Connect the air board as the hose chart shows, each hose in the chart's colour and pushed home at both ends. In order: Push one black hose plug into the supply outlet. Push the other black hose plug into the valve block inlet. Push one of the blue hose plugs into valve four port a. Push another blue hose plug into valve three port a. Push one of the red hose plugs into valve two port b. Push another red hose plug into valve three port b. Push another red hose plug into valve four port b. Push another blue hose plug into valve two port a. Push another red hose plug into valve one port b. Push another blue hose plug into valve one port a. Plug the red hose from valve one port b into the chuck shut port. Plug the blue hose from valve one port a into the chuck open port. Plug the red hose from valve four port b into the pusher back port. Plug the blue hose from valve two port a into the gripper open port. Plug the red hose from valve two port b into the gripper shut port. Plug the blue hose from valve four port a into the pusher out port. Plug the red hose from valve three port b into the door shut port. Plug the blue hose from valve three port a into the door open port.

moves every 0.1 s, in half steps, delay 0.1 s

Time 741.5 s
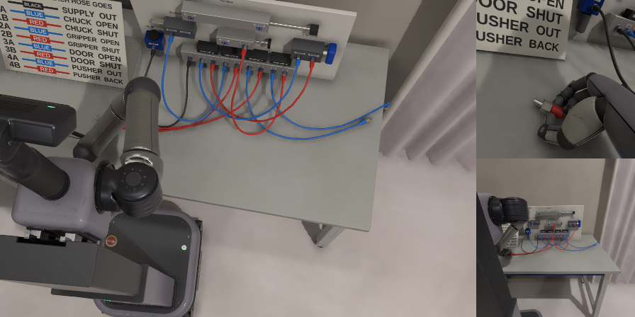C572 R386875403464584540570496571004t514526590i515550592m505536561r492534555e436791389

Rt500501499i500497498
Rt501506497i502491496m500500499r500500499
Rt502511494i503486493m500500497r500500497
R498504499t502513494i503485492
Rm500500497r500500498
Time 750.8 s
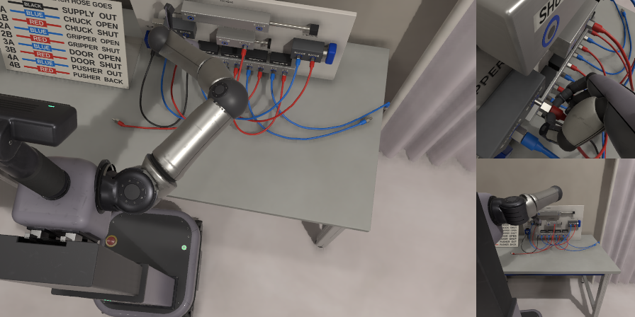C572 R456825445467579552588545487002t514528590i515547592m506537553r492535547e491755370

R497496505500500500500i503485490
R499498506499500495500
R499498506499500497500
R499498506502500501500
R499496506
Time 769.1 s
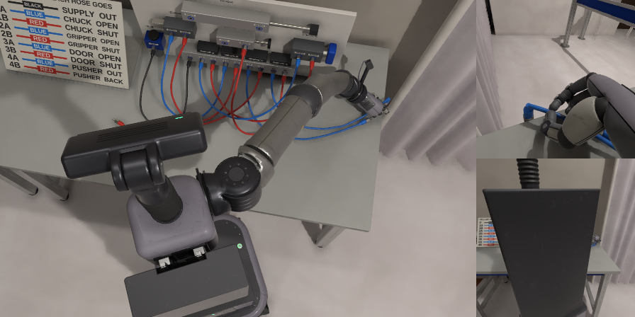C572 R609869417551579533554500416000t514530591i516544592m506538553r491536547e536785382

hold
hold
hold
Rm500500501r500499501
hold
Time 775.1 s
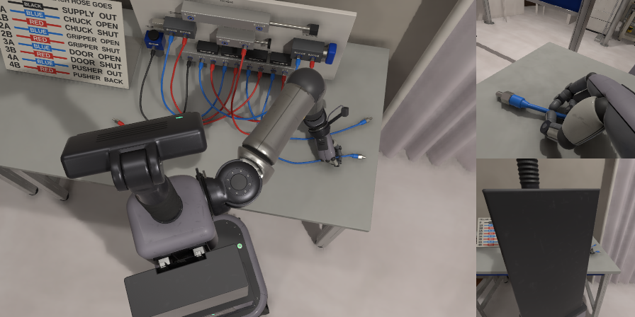C572 R574874374558581493490499401000t514530591i516544592m506537555r491535549e535770384

hold
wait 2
Rt501504498i501497498
Rt500500499i500502499m500499503r500499503
Rt500495499i499508499m499500505r500499505
Rt500494500i498510500m499500505r500499506
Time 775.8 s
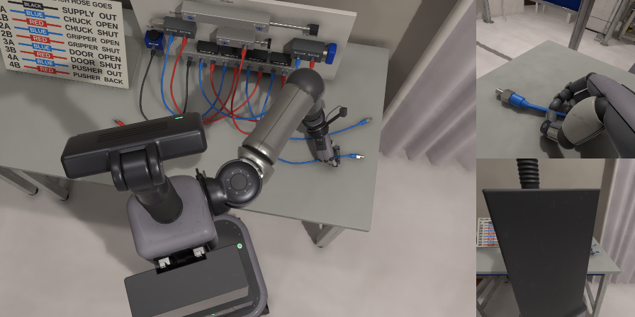C572 R573874374558581494490499401000t514530590i516546592m506537558r491534551e535770384

Rt500494500i499509500m500500505r500500505
Ri499504500r500500504
Rr500500504
hold
R498498499t500497500i500503500r500501502
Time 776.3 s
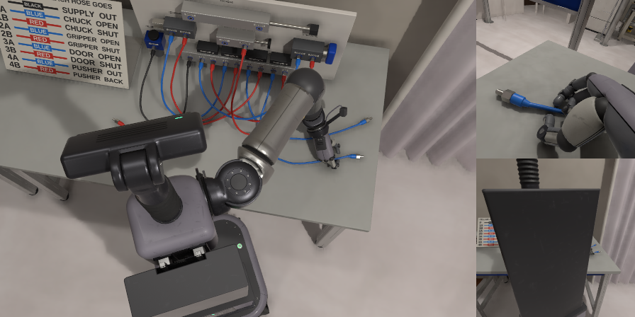C572 R573874374558581493490499401009t514524590i515555592m506537562r492533556e536770384

R498496499
R503490499
R512482500499500497500
R521478503500500496500r500500499
R532482505r500500498
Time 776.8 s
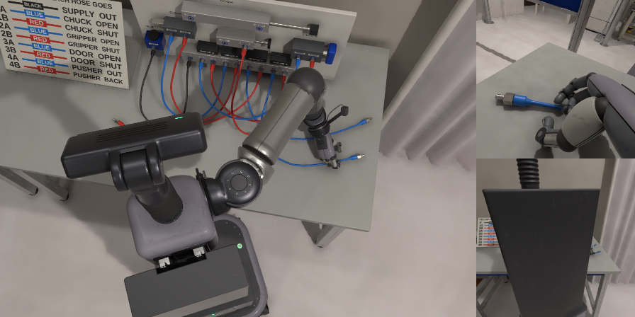C572 R575872374558581493490499401013t514521590i514557592m506537562r491534557e536768383

R538488506500500496500e505504496
R537494504500500496500
R528496503
R515496502499500497500
hold
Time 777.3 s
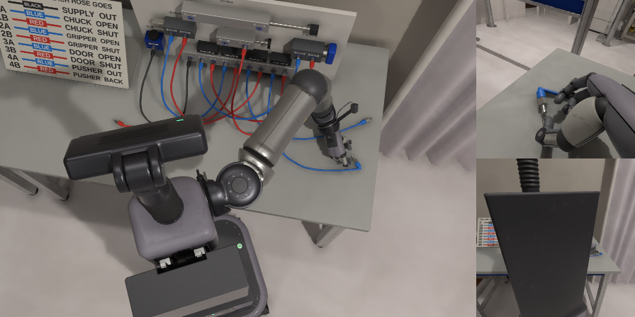C572 R582870375560579493489500401013t514521590i514557592m506537562r491534556e537769383

hold
hold
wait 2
R498492499500492500500
R497484498501484503500
R497474498501474503500
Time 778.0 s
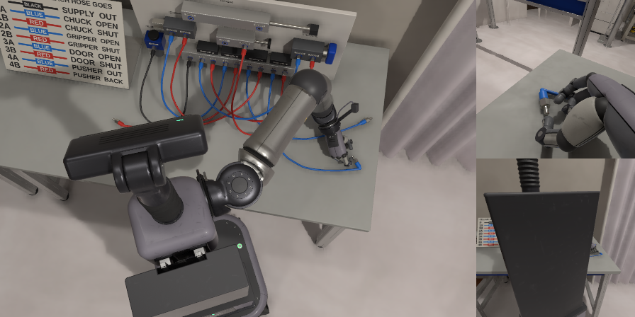C572 R582869375561579495493499400013t514521590i514557592m506537562r491534556e537768383

R498466496500466504500
R499468495500460504500
R500474493500458504500
R502484492499458502500
R504490493499458502500
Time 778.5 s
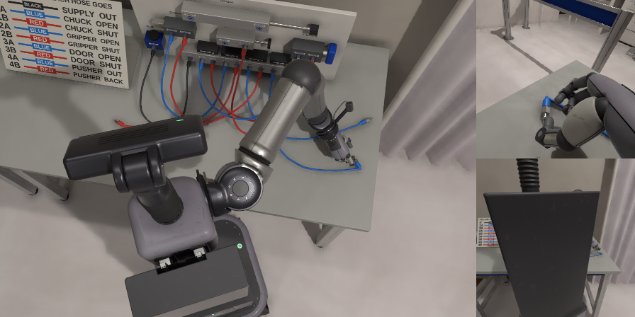C572 R582864375556581514525499403013t514521590i514558592m506537562r491534556e531760385

R504494493499458502500
R502494492499460502500
R502494492499460502500
R502494492499460502500
R503494490497458501500
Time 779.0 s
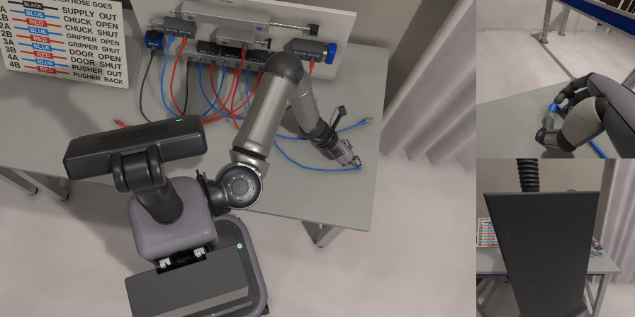C572 R583863374548582530554499416013t514521590i514558592m506537562r491534556e521761390

R503494490497458501500
R504496493499458502500e532496486
R504496493501458503500
R503494495502458501500
R501494494502458501500
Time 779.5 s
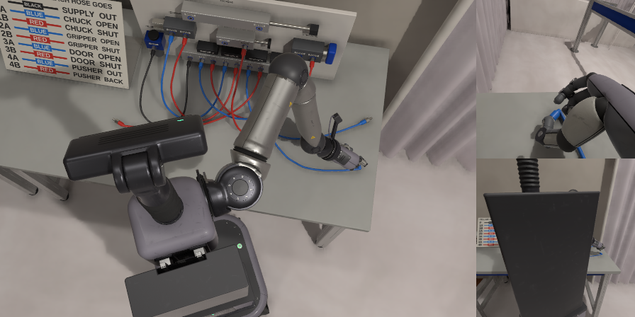C572 R584862373537583542575499434013t514521590i514558592m506537562r491534556e527760387

R504496493500458500500
R506498490500458500500
R507500488502458501500
R505502487503458502500
R506504485503458502500
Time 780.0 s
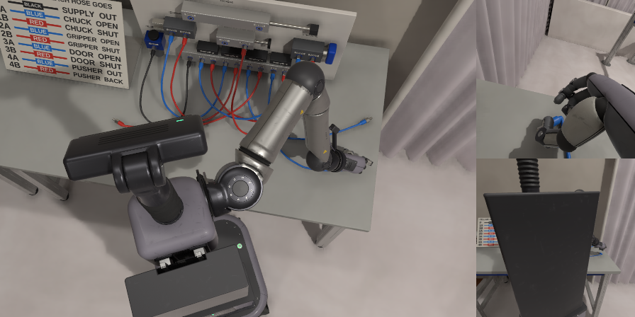C572 R585862372522583552592500461013t514521590i514558592m506537562r491534556e536761382

R506504485503458502500
R508506486503458499500
R508506486503458499500
R508506486504458500500
R510504487503458502500
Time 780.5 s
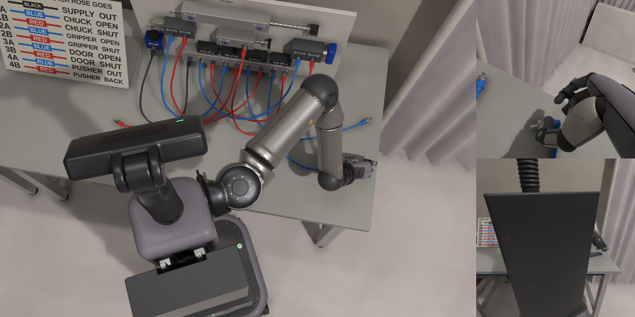C572 R586864369504582558600501492013t514521590i514558592m506537562r491534556e544767377

R510504487504458500500
R508504486503458499500
R507506488502458501500
R505510491502458501500
R503518495502458504500
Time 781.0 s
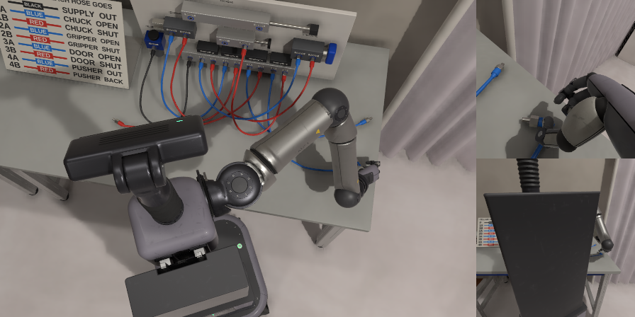C572 R588865366484580557597502524013t514521590i514558592m506537562r491534556e551772371

R501524498502460504500
R501522498502468504500
R500516500502476501500
R498508499500486500500
hold
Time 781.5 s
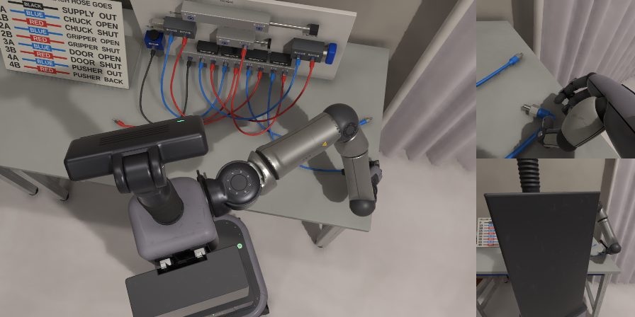C572 R588870366470579553589503546013t514521590i514558592m506537562r491534556e556776364

R497500501500498500500
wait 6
R499498502
hold
hold
R497498501
hold
R494504506500498500500
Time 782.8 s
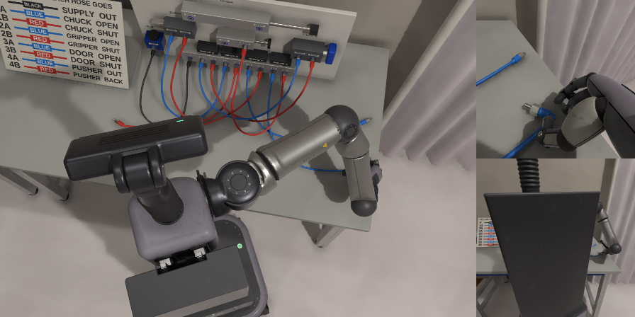C572 R588870366469579553588503547013t514521590i514558592m506537562r491534556e556777364

R491514518499492502500
R488522523499490502500
R490522520
R493518512
R497514505
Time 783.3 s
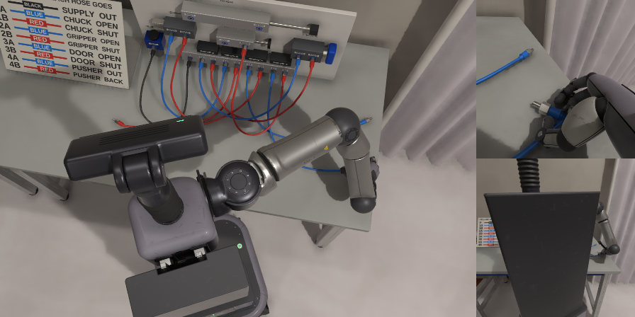C572 R586874370466579551586504551013t514521590i514558592m506537562r491534556e557778362

R497510501
hold
Rt500505500i500495500
hold
Ri501495500
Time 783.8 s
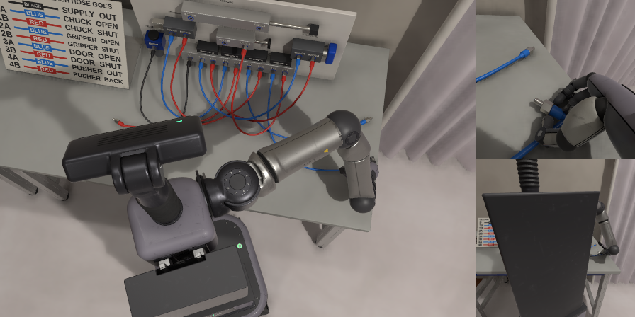C572 R586874370467579551586503551010t515523591i515554592m506537561r491534555e557778361

Ri501495500
Ri500495500
Rt499503500i500495500
Rt499504500i500500499
Rt500503498i501497498
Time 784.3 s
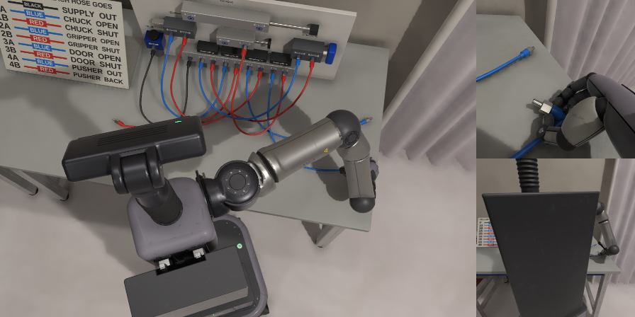C572 R586874370467580551586503551006t515524591i515549592m506537561r491534555e557778361

Rt500509495i502491495m500500499r500500498
Rt501514493i503487493m500500497
Rt501514493i502487492r501500497
Ri503487493m500500497
R495504501t501514494m500500497
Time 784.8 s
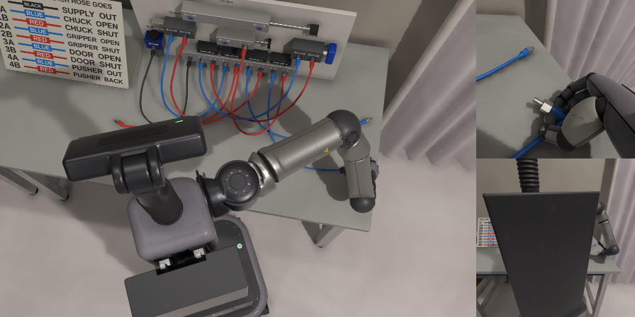C572 R587875370467580551586503551002t515527590i516546591m506537558r491534553e557778361

Rr500500498
Rt502514493i503487492m500500497r500500498
hold
Rt502515493m500500498r500500498
hold
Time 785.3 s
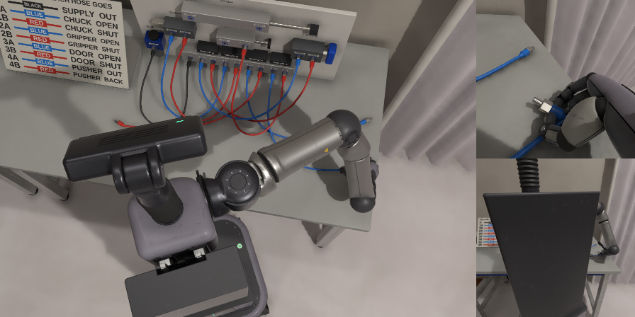C572 R587875370467580551586503551002t515527590i516546591m506537554r491534552e557778361

Rm500501498r501500498
hold
Ri503486492r501501498
hold
hold
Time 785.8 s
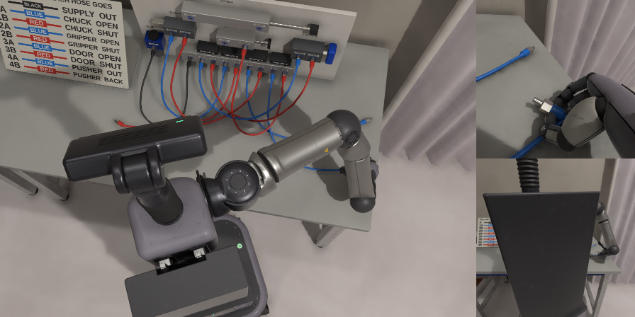C572 R587875370467580551586503551002t515527590i516546592m506538552r492535549e557778361

Ri503486491r500501498
hold
Re513490478
Re520484466
Re522482459
Re519486465
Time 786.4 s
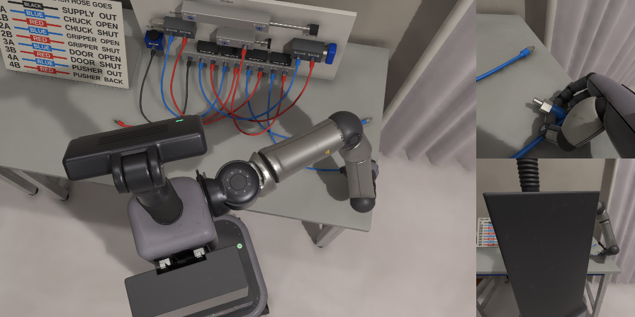C572 R587875370467579551586504551002t515527590i516546592m506538552r491536547e559776357

Re516490470
Re515492471
hold
Re512494477
hold
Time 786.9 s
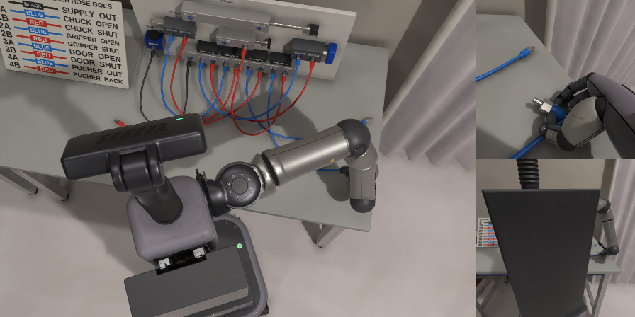C572 R586875370466579551586504551002t515527590i516546592m506538552r491536547e561773353

Re510496476
hold
R495500501e510494480
R495486501e504484493
R495468504500504500500e497470505
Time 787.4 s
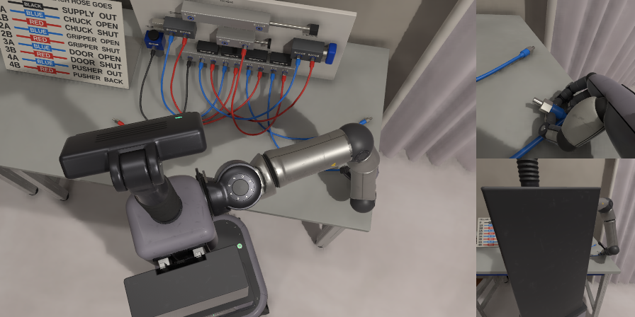C572 R586875370466579551586504551002t515527590i516546592m506538552r492536547e563772350

R492452514501514498500t501513494i502487492r500500499e489454522
R487448522499528497500t501509497i502491496e484444527
R484446527500536496500t501507497i501493496
R485444529499542495500e472436528
R485442526499542495500t502509497i498491495
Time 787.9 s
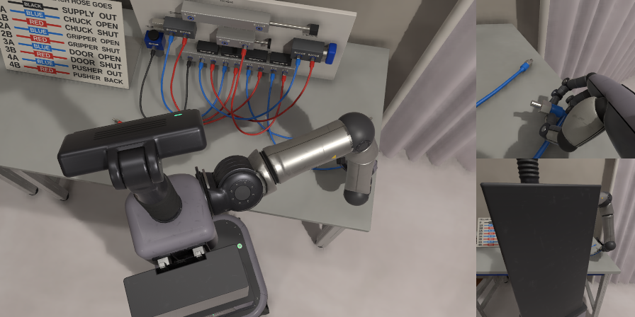C572 R585865374476580555593503536002t514527590i518547593m506538552r492536546e559760357

R482446526498542496500t502510496i501489494
R481446528498540496500t501512495i502488493
R477448535495538497500t501510495i502489493e457438521
R470444543495538497500t500507497i501492495
R462438547491536499500e429428532
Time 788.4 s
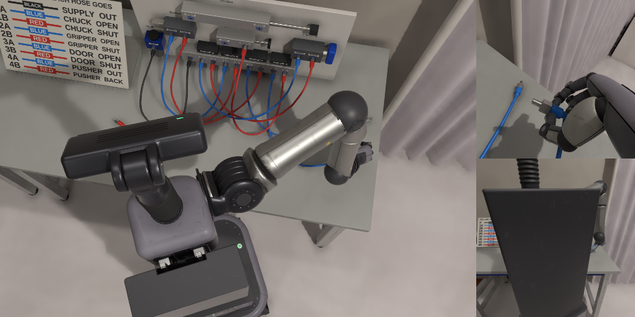C572 R582854380496582558600500506002t513527590i517546592m506538552r492536546e551746361

R456434551490536501500t501509497i501491495
R454434554490536501500t501511496i502490494
R454434554490536501500t502512495i503488493
R453434551490534501500t503513494i501487492
R446438547491528499500t503514493i501486490
